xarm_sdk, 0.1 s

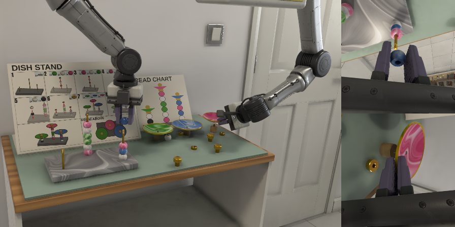R 150 -58 889, 85 16 -50, 49 9 87, 4. L 36 389 978, 0 0 -100, -50 -87 0, 24. Base. Camera -898 745 1304, 84 -46 -29, -46 -88 5
right.set_servo_cartesian([149.6, -57.6, 889.3, 119.8, 0.1, 100.4])
right.set_gripper_position(38)
left.set_servo_cartesian([35.8, 388.6, 978.3, -180.0, -0.1, -30.0])
left.set_gripper_position(213)
base.move(0.0, 0.0, 0.0)

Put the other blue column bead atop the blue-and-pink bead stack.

right.set_servo_cartesian([149.7, -58.1, 889.5, 119.8, 0.1, 100.4])
right.set_gripper_position(0)
left.set_servo_cartesian([34.2, 393.3, 979.3, -179.8, 0.2, -29.8])
left.set_gripper_position(9)
base.move(0.0, -0.2, 0.0)
